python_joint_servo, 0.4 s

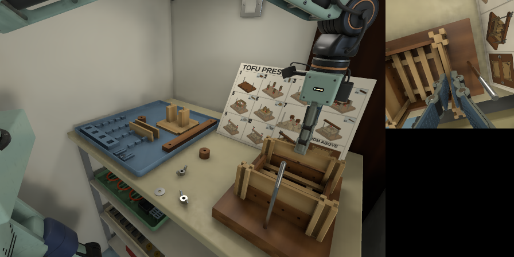R joints 4 63 -25 51 23 71 44, 676 -169 129, -1 0 -100, 93 36 -1, 7. Torso joints 405. Base. Camera 232 -384 382, 45 77 -46, 87 -49 2
arm.servo_j([0.075, 1.098, -0.436, 0.883, 0.405, 1.234, 0.776])
arm.gripper.move(0.007)
torso.move(0.405)
base.move(0.000, 0.000, 0.000)

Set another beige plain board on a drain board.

arm.servo_j([0.076, 1.111, -0.432, 0.888, 0.407, 1.215, 0.774])
arm.gripper.move(0.000)
